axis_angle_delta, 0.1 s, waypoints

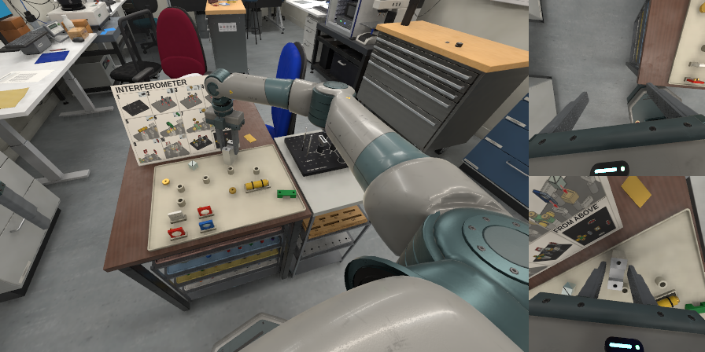R 736 -239 802, 0 0 -100, -76 -65 0, 48. L 562 331 937, 0 0 -100, -1 -100 0, 128. Camera 125 -39 1337, 58 -34 -74, -50 -86 0

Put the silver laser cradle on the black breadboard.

right position: 0.0 0.0 -0.3; rotation: -0.58 -0.11 0.81 0.6
left position: 0.0 0.0 0.0; rotation: 0.54 -0.84 -0.01 0.3
